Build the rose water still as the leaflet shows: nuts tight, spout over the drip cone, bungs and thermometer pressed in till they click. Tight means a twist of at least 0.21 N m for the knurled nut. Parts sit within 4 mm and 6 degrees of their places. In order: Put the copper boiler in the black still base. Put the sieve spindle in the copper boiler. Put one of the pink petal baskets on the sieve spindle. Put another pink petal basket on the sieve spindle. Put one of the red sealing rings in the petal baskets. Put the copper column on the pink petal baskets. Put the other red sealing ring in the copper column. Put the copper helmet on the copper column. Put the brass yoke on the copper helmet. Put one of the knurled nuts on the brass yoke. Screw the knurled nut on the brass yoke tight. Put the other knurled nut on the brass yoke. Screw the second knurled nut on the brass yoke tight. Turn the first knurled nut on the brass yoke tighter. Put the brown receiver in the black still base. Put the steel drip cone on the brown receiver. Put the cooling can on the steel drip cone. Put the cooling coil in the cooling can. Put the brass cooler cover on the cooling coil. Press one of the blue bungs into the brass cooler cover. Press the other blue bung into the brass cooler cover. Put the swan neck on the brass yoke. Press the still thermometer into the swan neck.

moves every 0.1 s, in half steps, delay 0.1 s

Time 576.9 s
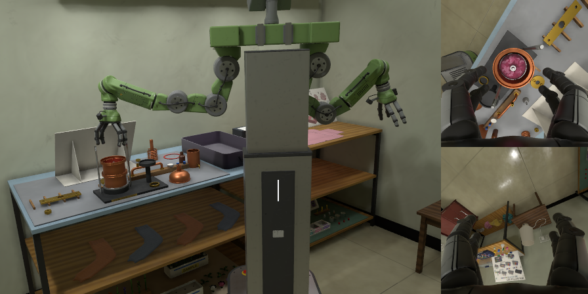C515 R696594699534594503493500600126t518426647i518574647m482574647r482426647e615583694 L372602678495599488406499534093t518555646i518446647m482446646r482553646e449563690

L514446569502510498500t500494500i500512496m500513495r500487493
L522476596502514500500t500492500i500511492m500512490r500487488
L527504618502520500500t500492499i500512487m500513486r500488487
L533520626502522500500t500491495i500512487m500511488r500489490
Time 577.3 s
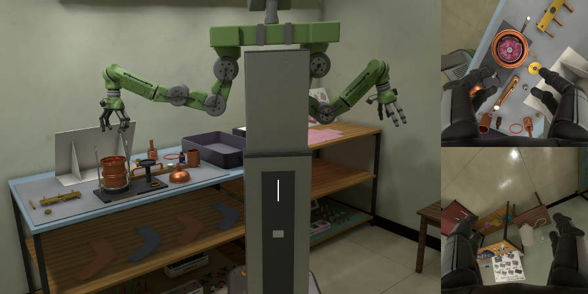C515 R696594698534594503493500600126t518426647i518574647m482574647r482426647e615583694 L375593693494599490409498542071t518547647i518461642m482462640r482536638e451556695

L537528626502522500500t500491492i500511491m500510493r500490495
L541532621504520500500t500491489i500510496m500510498r500490499
L545538617504518498500t500489489i500509499m500511500r500493500
L551544611502514498500t500490492i500505500m500505500r500495500
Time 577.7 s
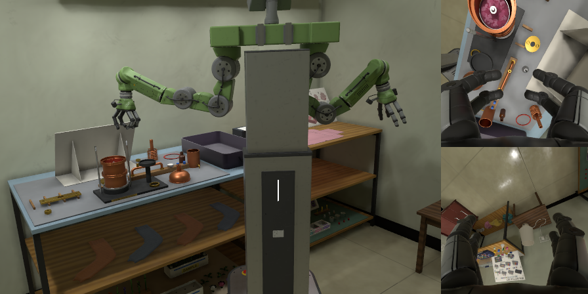C515 R697595699534594502493500600126t518426647i518574647m482574647r482426647e615583694 L382599720492599493416497555045t518535637i518474631m482475631r482524631e457561705

L562546604502512498500t500492496i500505500m500505500r500495500
L570548596504510498500t500492498i500505500
L573552591504510496500i500504500
L575554591502510496500t500495500r500499500
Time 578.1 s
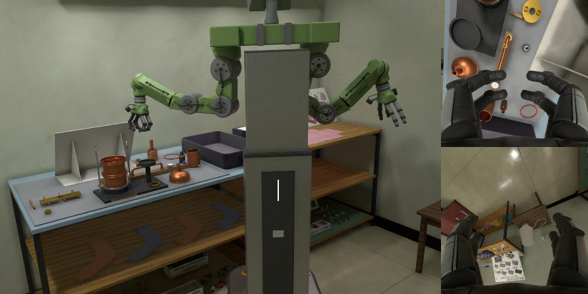C515 R696595699534594502493500600126t518426647i518574647m482574647r482426647e615583694 L395609741493600494421497562027t518524631i518480631m482481631r482518631e464569713

L574550595502512496500t500496500
L572550600502516496500t500500499i500501500m500501500r500499500
L566546608502520496500t500498499i500505498m500505498r500495498
L557544614502524494500t500499500i500501500m500501500r500500499
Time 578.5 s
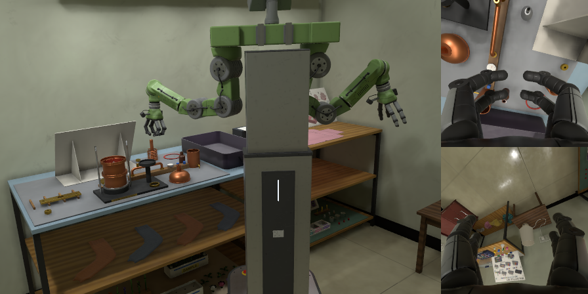C515 R697595699534594502493500600126t518426647i518574647m482574647r482426647e615583694 L409620761494600495428499569022t518521630i518482631m482482631r482518631e471576718

L549542617504528494500t500497501i500499500m500499500r500501500
L543542617504532494500
L541542617504534496500t500499500
L537544612506534496500
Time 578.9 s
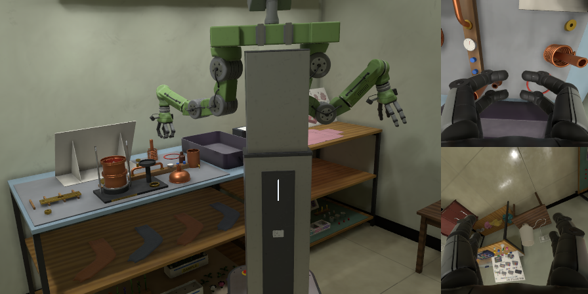C515 R697595699534594502493500600126t518426647i518574647m482574647r482426647e615583694 L419629786498600497443502582019t518518631i518482630m482482631r482517630e472578730

L530556600506530496500
L521568577506524498500
L513578547506516498500
L507580520
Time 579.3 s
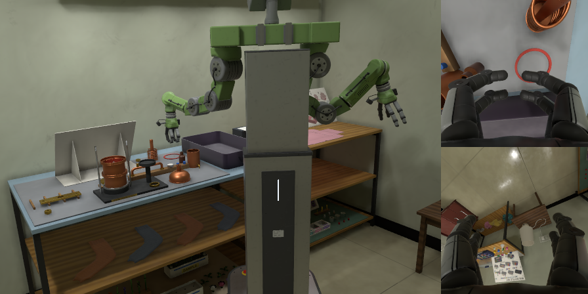C515 R697595699534594502493500600126t518426647i518574647m482574647r482426647e615583694 L425642805500600498461502592020t518518630i518482630m482482631r482518630e470577743

L500570502
L498552498
L498526496
hold
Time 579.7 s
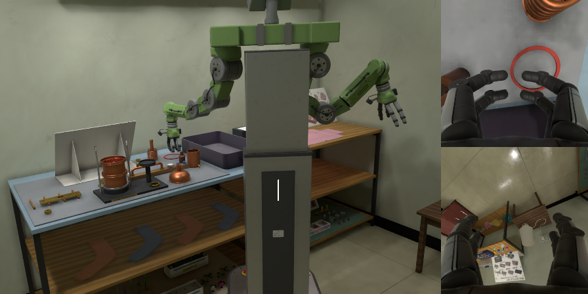C515 R697595699534594502493500600126t518426647i518574647m482574647r482426647e615583694 L426655807501600500462501593020t518518630i518482630m482482631r482518630e469580745

hold
hold
hold
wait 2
L498498498
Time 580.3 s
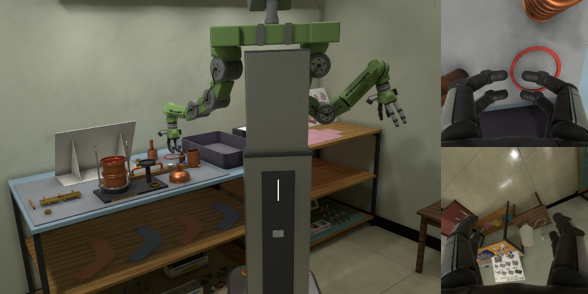C515 R697595699534594502493500600126t518426647i518574647m482574647r482426647e615583694 L426656807501600501462500593020t518518630i518482630m482482631r482518630e470581744

L498498496
hold
L500498498
hold
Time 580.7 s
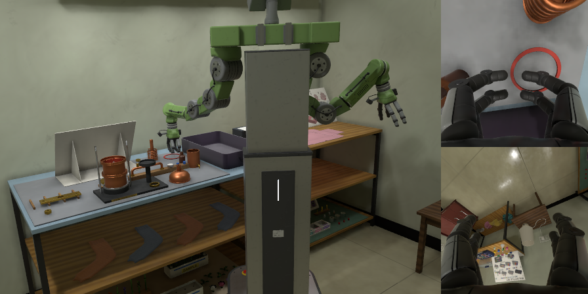C515 R697595699534594502493500600126t518426647i518574647m482574647r482426647e615583694 L425656806501600501462500593020t518518630i518482630m482482631r482518630e469581744

hold
L502514496
L504532496500500502500
L504544494
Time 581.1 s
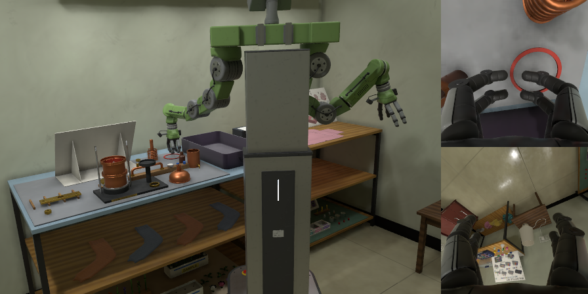C515 R697595699534594502493500600126t518426647i518574647m482574647r482426647e615583694 L425658806501600500462500593020t518518630i518482630m482482631r482518630e469581744

L502544496
L500530498
L500512498500500500500
L500500498
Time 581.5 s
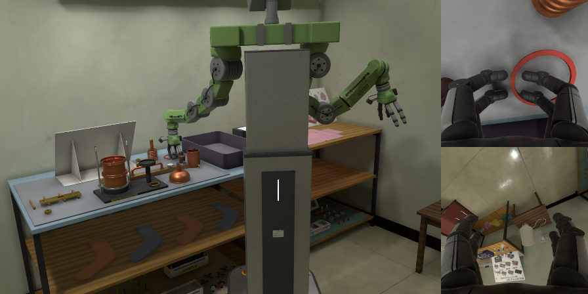C515 R697595699534594502493500600126t518426647i518574647m482574647r482426647e615583694 L426665806500600500462500593020t518518630i518482630m482482631r482518630e469582745

hold
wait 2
L500500498
hold
L500502498
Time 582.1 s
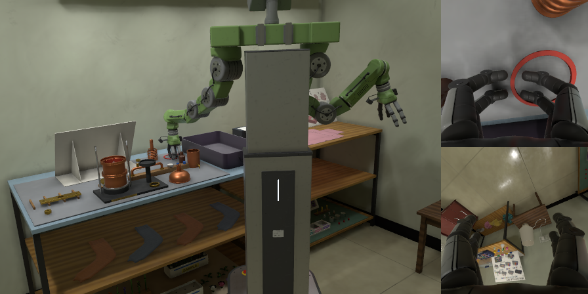C515 R697595699534594502493500600126t518426647i518574647m482574647r482426647e615583694 L426666806500600500462500593020t518518630i518482630m482482631r482518630e469581746

hold
hold
Lt500499500i500501500m500501500r500499500
Lt500495500i500505500m500505500r500495500
L502500498
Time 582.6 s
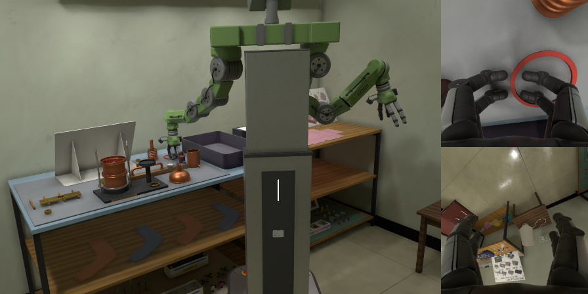C515 R697595699534594502493500600126t518426647i518574647m482574647r482426647e615583694 L426666806500600500462500593020t518518630i518482630m482482630r482518630e468581746

Lt500496500i500505500m500505500r500495500
L500502498t500497500i500505500m500505500r500495500
Lt500497500i500505500m500505500r500495500
Li500505500m500505500
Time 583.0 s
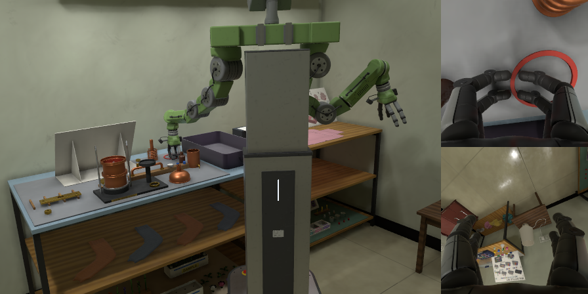C515 R697595699534594502493500600126t518426647i518574647m482574647r482426647e615583694 L426666806500600500462500593009t518513630i518488630m482488630r482512630e468581746

L502500498t500497500i500505500m500500501r500501500
Lt500500499i500501499m500501499r500498499
Lt500498498i500504497m500504497r500495497
Li500505497m500505497r500493497
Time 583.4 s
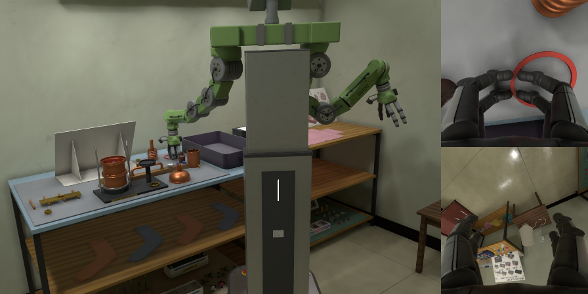C515 R697595699534594502493500600126t518426647i518574647m482574647r482426647e615583694 L426666806500600500462500593005t518511630i518490631m482490630r482511631e468581746

Lr500494497
hold
L500498498
L502484498
L502462498
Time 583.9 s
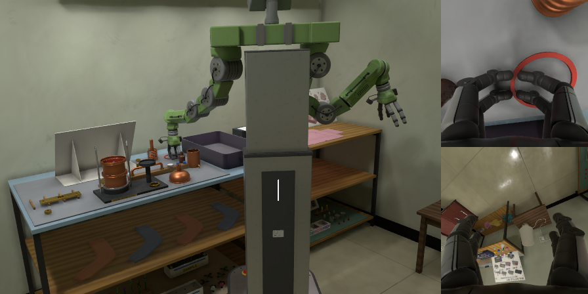C515 R697595699534594502493500600126t518426647i518574647m482574647r482426647e615583694 L426666806500600500462500593005t518511630i518490630m482490630r482511630e468581746

L502430498
L500400498
L500380498
L496370498
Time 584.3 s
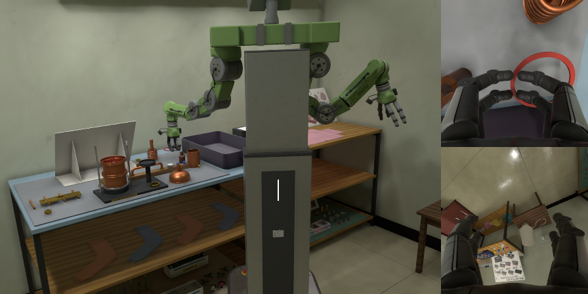C515 R697595699534594502493500600126t518426647i518574647m482574647r482426647e615583694 L426650806499600501462499593005t518512630i518491630m482490630r482511630e470581743

L494366492498496500500
L493366484500490500500
L484372465500478500500
L469378446500466500500
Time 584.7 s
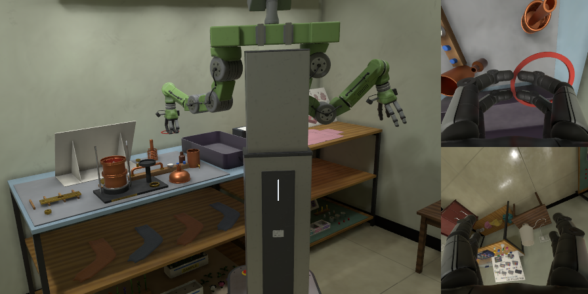C515 R697595699534594502493500600126t518426647i518574647m482574647r482426647e615583694 L425624804499600502458498591005t518512630i518491630m482490630r482511630e470574742

L458392425502452500500
L455408411504440500500
L450426403504432500500
L442440398504428498500
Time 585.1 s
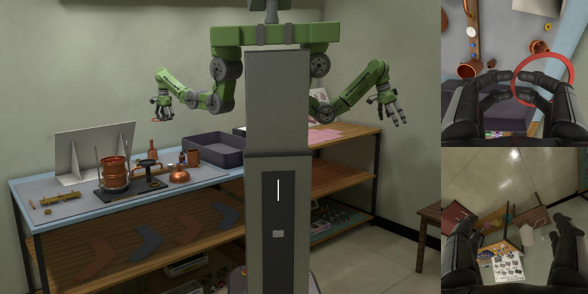C515 R697595699534594502493500600126t518426647i518574647m482574647r482426647e615583694 L416603788497600504429495570005t518512630i518491630m482490630r482511630e468567735

L434456396504430498500
L428468392502432496500
L422482389502434496500
L416490391502438496500
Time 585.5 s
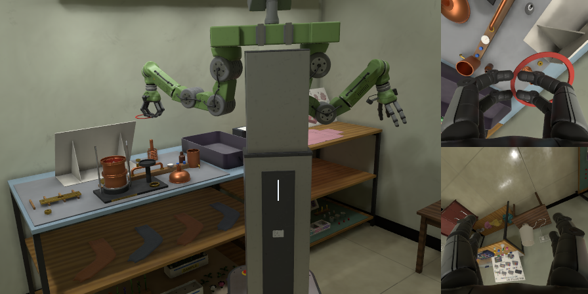C515 R697595699534594502493500600126t518426647i518574647m482574647r482426647e615583694 L403595767496600506404494528005t518512630i518491630m482490630r482511630e464564725

L420502391500442494500
L426508389500444494500t500497498m500504499
L431516388498444496500
L430520390498442496500
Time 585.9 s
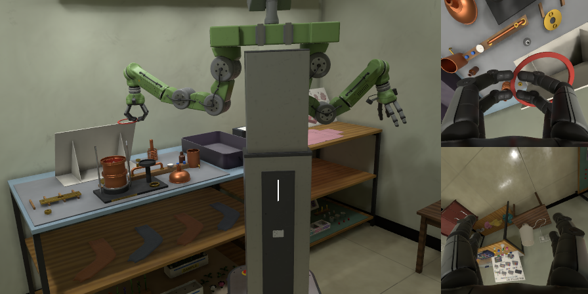C515 R696595699534594502493500600126t518426647i518574647m482574647r482426647e615583694 L387596745498600506401499486005t518512630i518491630m482490630r482511630e455563716

L438526390500436496500
L447532389500430496500
L461540383500422496500
L473546378500414496500
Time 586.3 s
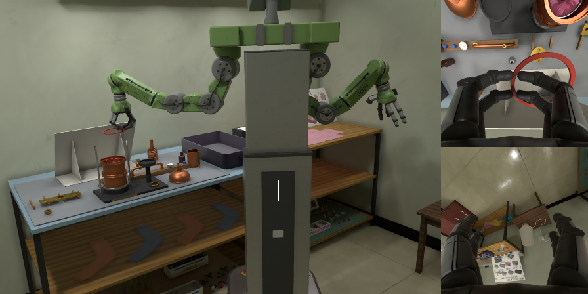C515 R696595699534594502493500600126t518426647i518574647m482574647r482426647e615583694 L374602722500600505418503442005t518512630i518491630m482490630r482511631e446567707

L491552375500406494500
L505552376500402494500
L512550399500416496500
L510548426500438496500
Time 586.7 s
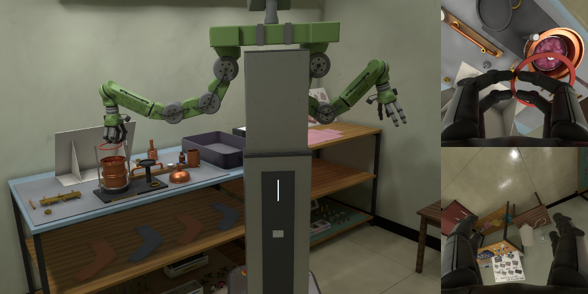C515 R696594699534594503493500600126t518426647i518574647m482574647r482426647e615583694 L373613697501600506472506404005t518512630i518491630m482490630r482511631e444576695

L506546460500464498500
L503542484
L502528498
L500510500
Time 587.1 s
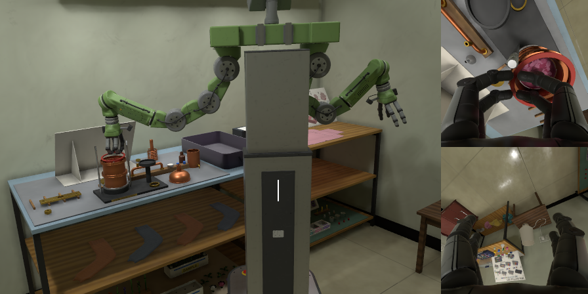C515 R696594698534594503493500600126t518426647i518574647m482574647r482426647e615583694 L374622689501600507494507400005t518511630i518491630m482490630r482510631e446584690

hold
L504498500
hold
Le508464500
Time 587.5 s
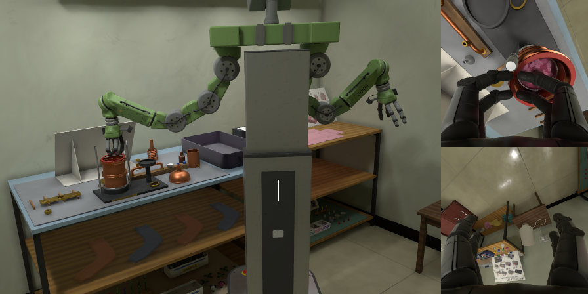C515 R696595699534594502493500600126t518426647i518574647m482574647r482426647e615583694 L374623689501600506494506400005t518511630i518491630m482490630r482510631e446585690

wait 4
L504498500
hold
hold
hold
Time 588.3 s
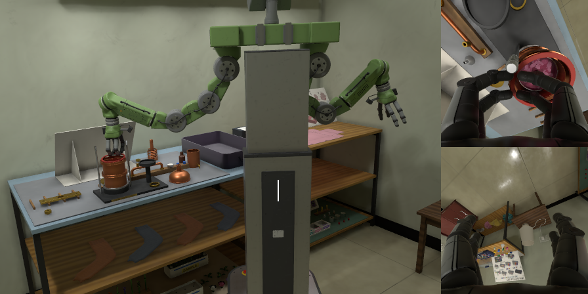C515 R696594699534594502493500600126t518426647i518574647m482574647r482426647e615583694 L374623689501600506493506400005t518511630i518491630m482490630r482510631e446585690

L500502502496500502500
L496506502494500502500
L498506502496500502500
hold
hold
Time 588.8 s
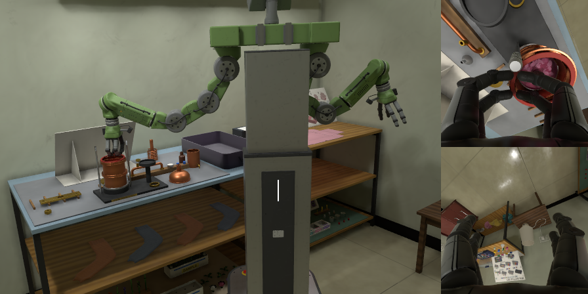C515 R696594699534594502493500600126t518426647i518574647m482574647r482426647e615583694 L373624690500600504493504400005t518511630i518491630m482490630r482510631e446585691

L502498500
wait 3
L502500500498500500500
L502504498
L502506498
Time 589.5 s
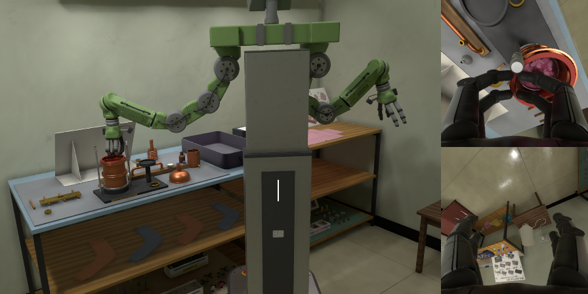C515 R696594699534594502493500600126t518426647i518574647m482574647r482426647e615583694 L373624690500600503493503400005t518511630i518491630m482490630r482510631e446585691

L502506498
L500506500
L500506500
L502498500
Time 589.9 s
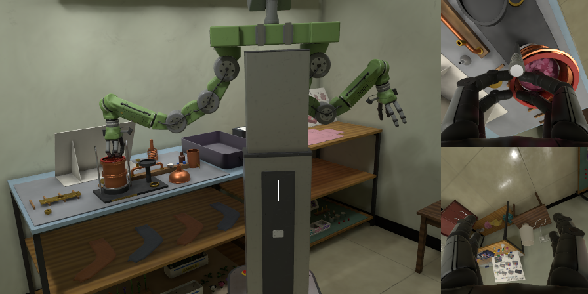C515 R697595699534594502493500600126t518426647i518574647m482574647r482426647e615583694 L373625690500600503493503400005t518511630i518490631m482490631r482510630e446586691

hold
hold
hold
hold
